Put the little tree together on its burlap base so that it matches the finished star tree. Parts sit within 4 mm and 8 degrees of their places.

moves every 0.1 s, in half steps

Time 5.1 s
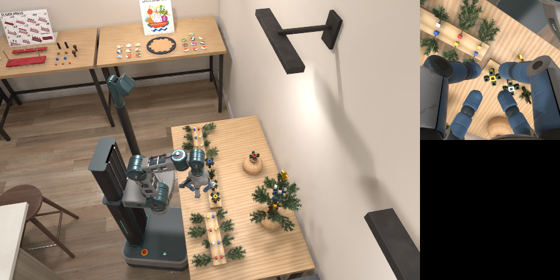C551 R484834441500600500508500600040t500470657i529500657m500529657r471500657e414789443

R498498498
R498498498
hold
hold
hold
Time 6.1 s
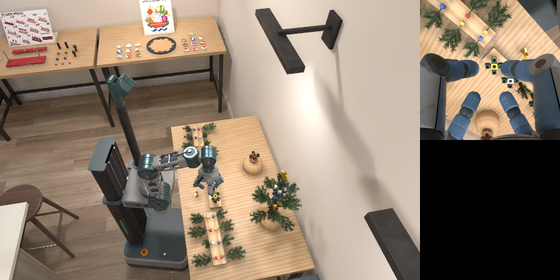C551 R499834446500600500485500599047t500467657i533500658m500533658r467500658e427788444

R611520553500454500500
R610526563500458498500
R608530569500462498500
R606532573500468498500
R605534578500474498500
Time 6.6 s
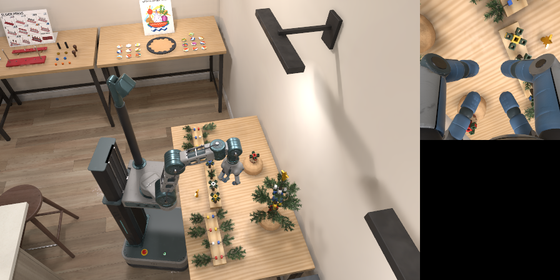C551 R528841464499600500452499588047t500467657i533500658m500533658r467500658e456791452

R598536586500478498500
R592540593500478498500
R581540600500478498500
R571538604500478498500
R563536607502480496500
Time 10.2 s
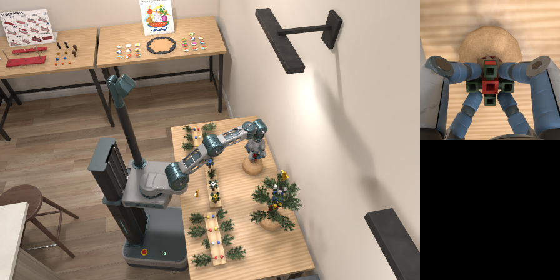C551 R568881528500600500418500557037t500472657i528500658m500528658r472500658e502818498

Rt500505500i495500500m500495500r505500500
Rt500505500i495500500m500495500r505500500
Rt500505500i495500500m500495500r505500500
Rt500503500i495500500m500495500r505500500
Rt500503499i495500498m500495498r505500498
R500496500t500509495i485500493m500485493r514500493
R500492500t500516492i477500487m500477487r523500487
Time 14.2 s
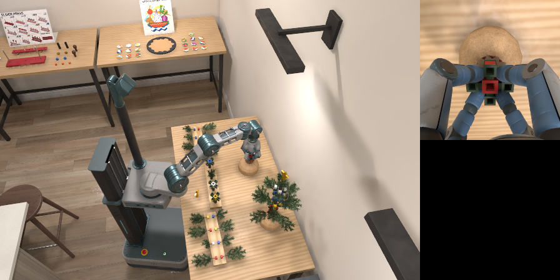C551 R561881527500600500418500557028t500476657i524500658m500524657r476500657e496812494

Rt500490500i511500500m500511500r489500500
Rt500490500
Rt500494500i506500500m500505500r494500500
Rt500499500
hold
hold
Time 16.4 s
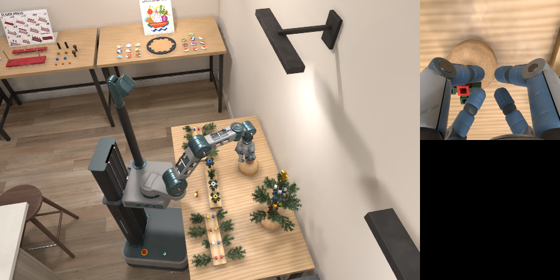C551 R548870513501600500419501558026t500477656i522500657m500522656r478500656e485802484

R421492396500508502500t500511495i483500492m500483492r517500492
R425498392500510502500t500499501i502500501m500502501r498500501
R430502387500514502500t500501500i497500499m500497499r503500499
R434504385500518502500t500493504i509500505m500509505r491500505
R438506383500520502500t500502499i495500499m500495499r504500499
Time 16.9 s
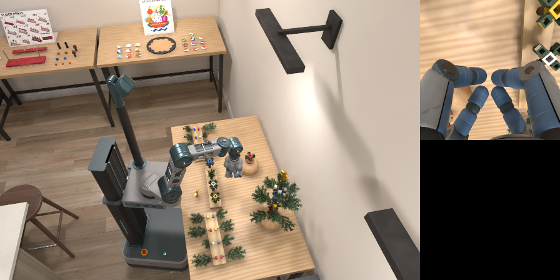C551 R529870484501600500427501568019t500480656i517500655m500517655r483500655e464792463

R444504380500524502500t500497501i504500502m500504502r496500502
R452504378500528502500t500505498i494500497m500493497r506500497
R455506373500534502500t500498501i506500502m500506502r495500502
R459508369500536502500t500499501i505500502m500505502
R461506371500540502500t500497502r494500503e462500457
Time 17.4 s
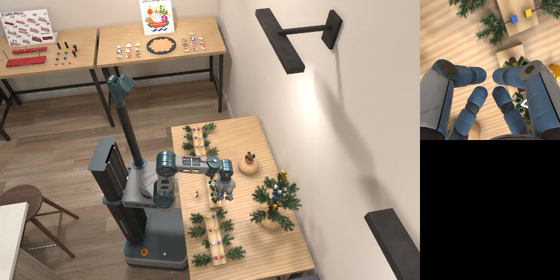C551 R517872450501600501449500586021t500480657i519500656m500519656r481500656e447789449

R465506372498544502500e471502460
R475508372498548500500
R485510369500552500500
R489512366500556502500
R493516366498560502500
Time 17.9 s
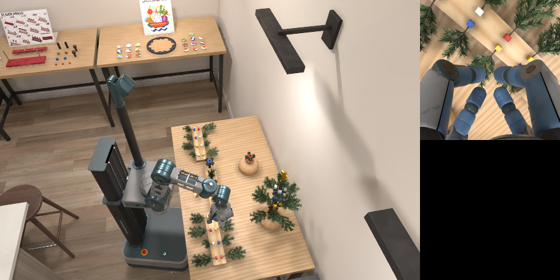C551 R511875415500600501495499600023t500479657i521500657m500521657r479500657e445790438

R499518366498564500500
R507518369498564500500
R508520375498564500500
R509524391498560500500
R507524421498546498500
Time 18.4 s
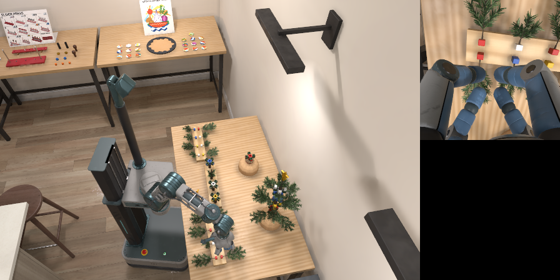C551 R512880383499600501549499587023t500479657i521500657m500521657r479500657e455797424

R506522451498530498500
R506512479
R504504496498504500500
hold
hold
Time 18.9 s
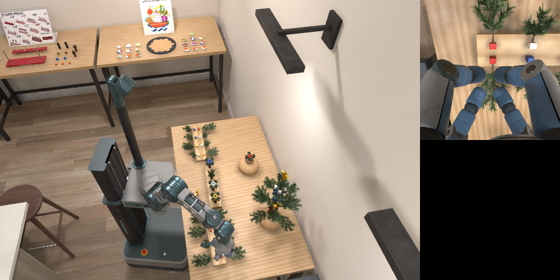C551 R513883379500600501557500582023t500479657i521500657m500521657r479500657e458799421

hold
R500504500
R496528504
R495554506
R495566506500498498500
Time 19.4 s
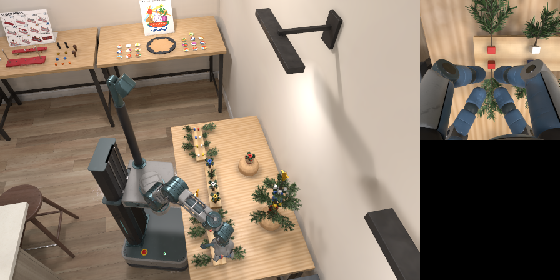C551 R512890380500600501557500582023t500479657i521500657m500521657r479500657e458800421

R496566504498498498500
R496560504
R498552504
R500536504
R502520502
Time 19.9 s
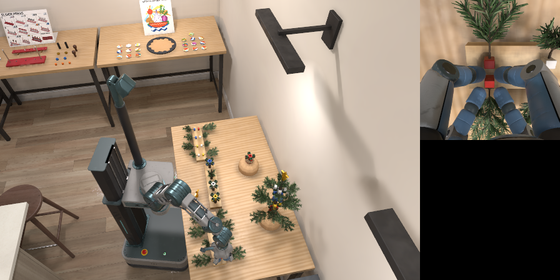C551 R512903381500600500556500583023t500479657i521500657m500521657r479500657e461803418

R502508502
hold
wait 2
Rt500505500i496500500m500496500r505500500
hold
Rt500505500i496500500m500496500r505500500
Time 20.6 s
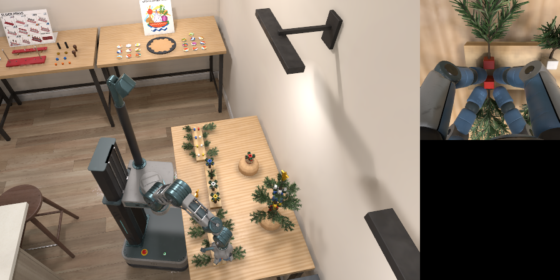C551 R512904381501600500556500583018t500482658i519500657m500519657r482500658e462803418

Rt500500499i496500500m500495500r501500500
R500492500t500499500i495500500m500498500
R500478500t500504498i497500498m500497498r505500497
R500460504500498500500t500509497i492500495m500491495r512500494
R501444512500494500500t500510496i489500493m500488493r514500493
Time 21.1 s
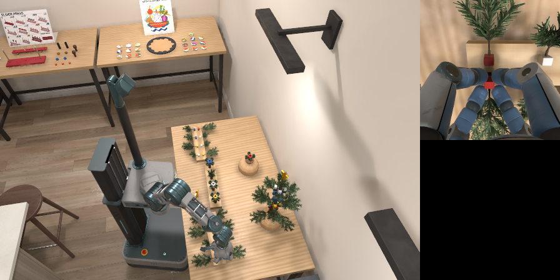C551 R512901381501600500556500583015t500483657i516500658m500517657r482500658e460801420

R499432534500482500500r513500494
R498428566500464500500i489500494m500488494r513500494e463470539
R496434597500448502500t500509496i487500494m500487494r515500493
R498442615500442502500t500510495i486500493m500485493r516500492
R500450624502440502500t500511495i485500492m500485492r517500491
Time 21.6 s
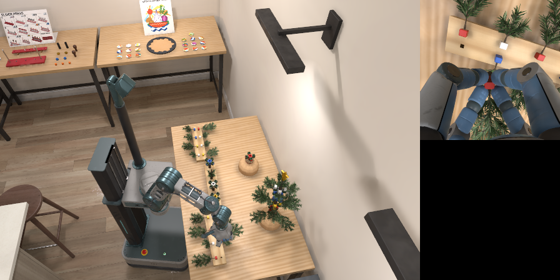C551 R512882400501600499524501597013t500484657i515500657m500516657r483500657e450793431

R497454629502440502500
R495460627502442502500
R499470627502444502500
R507474626502446502500
R516476625502450502500
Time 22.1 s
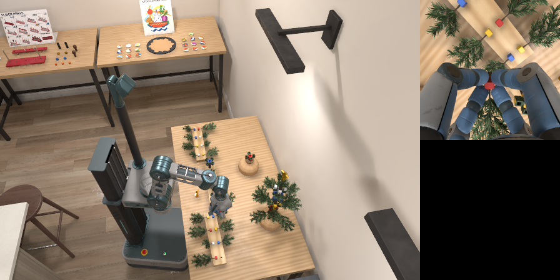C551 R512872433500600500473501596013t500484657i515500657m500516657r483500657e442789443

R524476624502454502500
R530480622502458500500
R534480622500462500500
R536480623500464500500t500508496i491501496m501490495r512501494
R541482625502468502500i491501496m501490495r512501494
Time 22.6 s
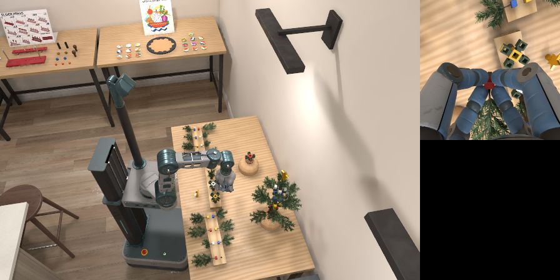C551 R519867466500600499439500579013t500484657i515500657m500516657r483500657e450789453

R547486625502472500500i490501495m501489494r513501493
R554488622502476500500i490501495m501489494r513501493
R558490620500480500500t500510495i488501494m501487493r515501492
R562492613500482500500i487501494m501486493r516501492
R563492611502486498500t500511494i486501493m501485492r518501491
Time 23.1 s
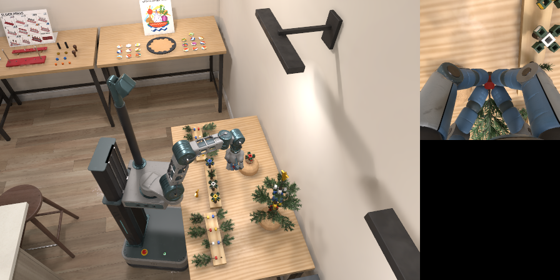C551 R534863498499600500423499564013t500484657i515500657m500516657r483500657e469793469

R567494609502488498500i486501493m501485492r518501491e578538574
R569498607500492498500i486501493m501485492r518501491
R573504602500494500500i486502493m501485492r517502491
R574504594i487502493m501485492r517502491e581564584
R564510575502498498500i487502493m501485492r518502491e568560573
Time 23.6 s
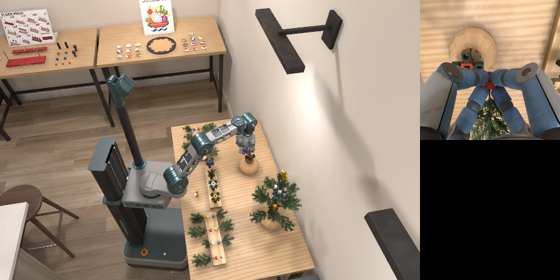C551 R552863526499600500419499558013t500484657i515500657m500516657r483500657e490806492

R546518550i487502493m501485492r518502491e545548552
R529516530i487502493m501485492r518502491e525528532
Ri487502493m501485492r518502490e509510509
Rt500508497i492502496m501490495r513502494
R500500496t500508496i492502496m501490495r513502493
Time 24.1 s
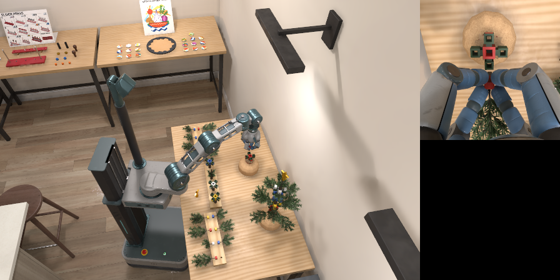C551 R559866534500600500418499558013t500484657i515500657m500516657r483500658e497813500

Ri492502496m501490495r513502493
R502508500i491502496m501490495r513502493
R503522494500502498500i491502496m501490495r513502493
R503526492i491502496m501489495r513502494e505508484
Ri491502495m501489494r513502493e505510488
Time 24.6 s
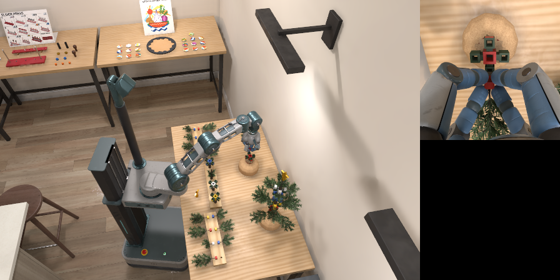C551 R560869533500600500419500558013t500484657i516500657m500516657r483500657e497813498

Ri490502495m501489494r514502493
R500500502500500500500i490502495m501489494r514502493
Ri491502496m501490495r513502493
R500500502i492502496m501489495r513502493
R497502506i491502496m501489495r513502493e497494508
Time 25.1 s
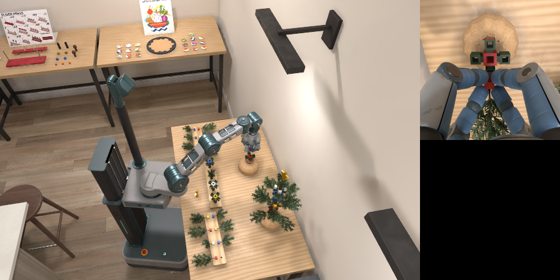C551 R560870533500600500419500559013t500484657i515500657m500516657r483500657e497814498

R495504508i491502496m501489495r513502494e495490510
R496506504i491502496m501489495r513502494e497492506
Ri491502495m501489494r513502493e500492502
R500506498i491503495m501489494r513502493e498492502
R500506500500500500500i491503495m501489494r513503493e498490504
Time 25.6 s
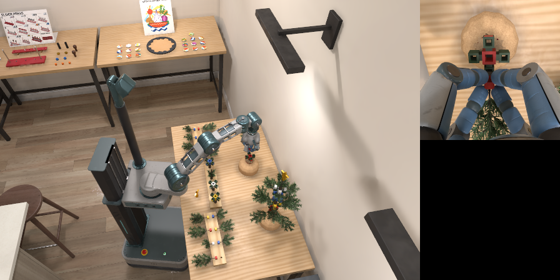C551 R559871534500600500419500559013t500484657i515500657m500516657r483500657e496812499

R498506500i492503496m501489494r513503493e498492504
R500508500i492503496m501489494r513503493e498496502
R498510500i492503496m501489494r513503493e500498500
R498512500i491503496m501488494r514503493
R498512500i492503496m501489494r513503493
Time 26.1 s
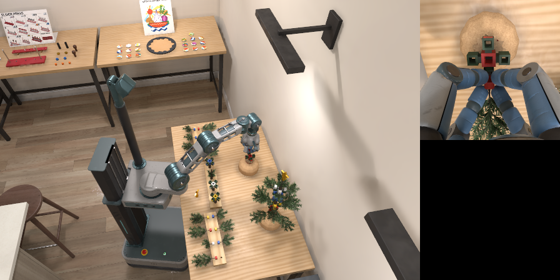C551 R559873533500600500419500559013t500484657i515500657m500516657r483500657e496811499

R500510502t500509496i490503496m501488494r515503493
R500510502t500510495i488503494m501486493r517503491
R500500500t500511494i487503493m502485492r518503490
R498498502i487503493m502485492r518503490
Ri487503493m502485492r518503490
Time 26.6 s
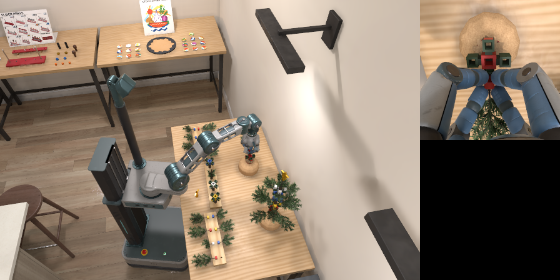C551 R559874533500600500419500559013t500484657i515500657m500516657r483500657e496811499

Ri487503494m502485492r518503491
Ri487503494m502485492r518503491
Ri487503494m502485492r518503491
Ri487503493m502485492r518503490
R498500502i487503493m502485492r518503490
R498502502i487503493m502485492r518503490
Ri487503493m502485492r518503490
R498504504i487503493m502485492r518503490
Ri487503493m502485492r518503490
Ri487503493m502485492r518503490
Ri487503493m502485492r518503490
R498504502i487503493m502485492r518503490
R500500500500500500500i487503493m502485492r518503490
Ri487503493m502485492r518503490
Ri487504494m502485492r518503490
Ri487504494m502485492r518503490
Ri487504494m502485492r518503490
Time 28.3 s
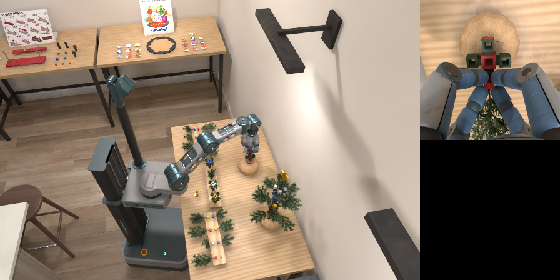C551 R559875533500600500419500559013t500484656i515500657m500516657r483500657e496811499

Rt500506498i493502497m501492497r509502496
Rt500501500i500500499m500499500r499500500
Rt500498500i502500500m500502500r498500500
Rt500497500i503500500m500503500r497500500
Rt500498499m500502499
hold
R500500500
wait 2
R500496498
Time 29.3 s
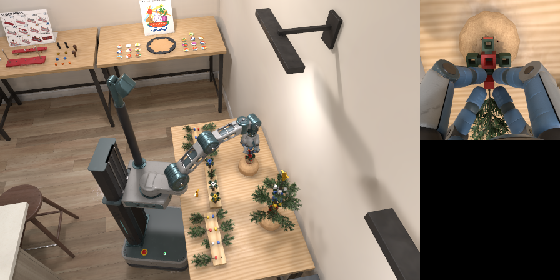C551 R559875533500600500419500559020t500480656i519500657m500519656r480500658e496811499

R498486496500498502500
R498470498m500501500
R488462503t500499501i502500500m500502501
R465464509500496500500r499500500e470468499
R433470516500492500500t500499501
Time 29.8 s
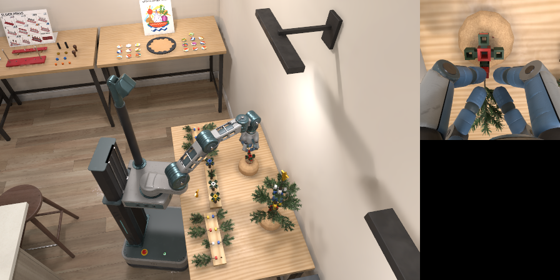C551 R556868534500600500418499557022t500480657i520500657m500520657r480500658e493808498

R402476526500488500500
R382486534500486500500m500501500
R375494543500482500500
R378502550498488502500
R384508558498500502500
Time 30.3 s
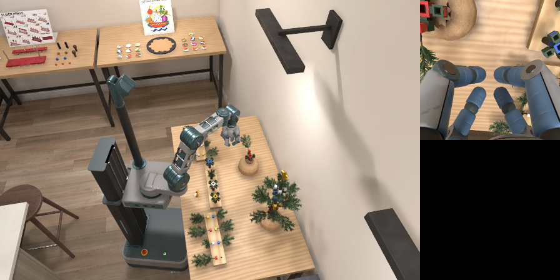C551 R526865544501600500412500547023t500479657i521500657m500521657r479500658e474796494

R391512567500526502500i501500500
R394516575500560502500
R399518583500582502500
R405520588500588502500
R414520596500590502500
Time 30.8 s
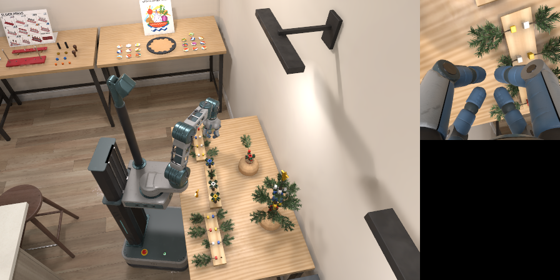C551 R499869564500600500448500585023t500479657i521500657m500521657r479500658e464793502

R424520605500590502500
R433524612502588500500
R439528613502586500500
R445532611502584500500
R453536604500578500500
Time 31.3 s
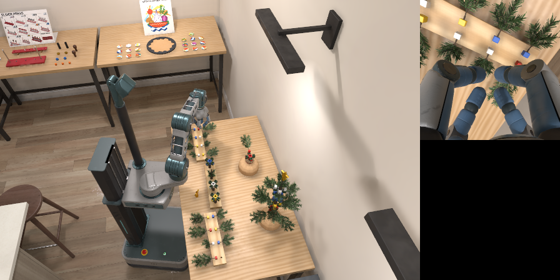C551 R481876593500600500525500597023t500479657i521500657m500521657r479500658e460798525

R465536587500564500500e492536577
R479532562502544500500
R493522533504524500500
R499510512
R500502502502502500500
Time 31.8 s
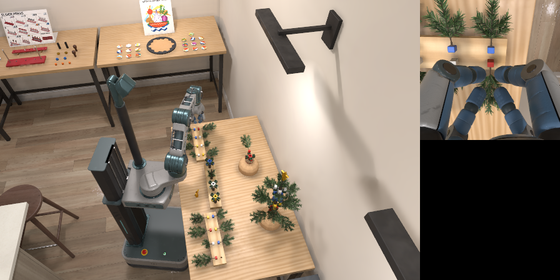C551 R475883607500600500557500582023t500479657i522500657m500521657r479500658e459804538

hold
hold
hold
R506528498500502500500
R510556497
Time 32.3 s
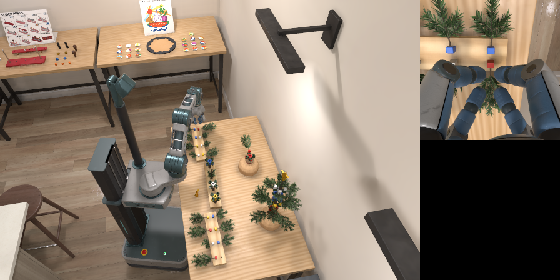C551 R476886606500600500558500581023t500479657i522500657m500521657r479500658e459804538

R508570501500502500500
R504568504500502500500
R502562504
R500552504
R500536502
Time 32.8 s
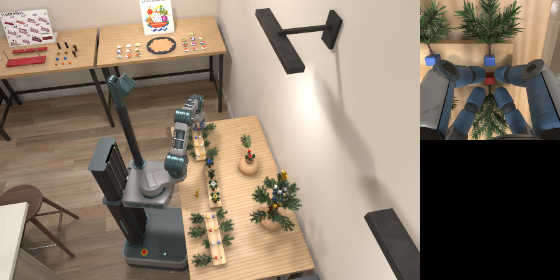C551 R477902607500600499559501581023t500479657i521500657m500521657r479500658e461809543

R498522500
R500510500
R500504500
hold
hold
Rt500505500i496500500m500496500r505500500
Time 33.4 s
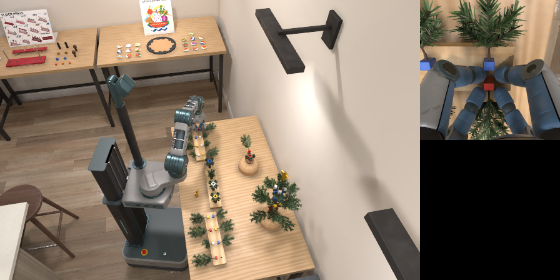C551 R477905608500600500559500581023t500479657i521500657m500521657r479500658e461810544

hold
Rt500505500i496500500m500496500r506500500
Rt500500499i496500500m500495500r501500499
R500496500t500499499i496500500m500498500r500500499
R500484498i498500500m500501500
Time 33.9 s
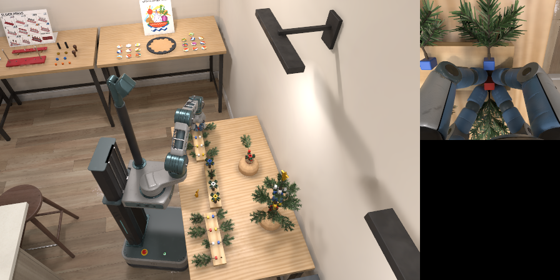C551 R477904608500600500559500581017t500482657i517500658m500517658r481500658e461810544

R502470496500502500500t500506498i495500497m500494497r509500497
R509456491500506500500t500509497i490500494m500488494r514500494
R519444484500514500500t500509497i489500494m500487494r515500494
R543436460500532500500
R563432435500550500500
